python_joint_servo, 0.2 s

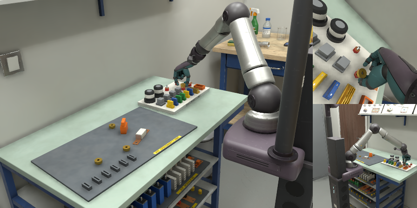R joints 37 42 1 81 43 36 -75, 596 -287 51, 0 0 -100, 99 13 0, 22, tips 11 20 125, 15 70 125, 6 43 74, -10 40 66, -22 39 59. Torso joints 657. Base. Camera -256 1037 654, 56 -72 -41, -80 -60 -4
arm.servo_j([0.646, 0.738, 0.012, 1.413, 0.757, 0.637, -1.310])
arm.gripper.move(0.022)
arm.move_thumb(0.011, 0.020, 0.125)
arm.move_index(0.015, 0.070, 0.125)
arm.move_middle(0.006, 0.043, 0.074)
arm.move_ring(-0.010, 0.040, 0.066)
arm.move_little(-0.022, 0.039, 0.059)
torso.move(0.657)
base.move(0.000, 0.000, 0.000)

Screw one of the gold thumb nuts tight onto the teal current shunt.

arm.servo_j([0.700, 0.784, 0.043, 1.329, 0.730, 0.769, -1.432])
arm.gripper.move(0.019)
arm.move_thumb(0.015, 0.022, 0.124)
arm.move_index(0.015, 0.071, 0.125)
arm.move_ring(-0.010, 0.041, 0.066)
arm.move_little(-0.021, 0.039, 0.059)
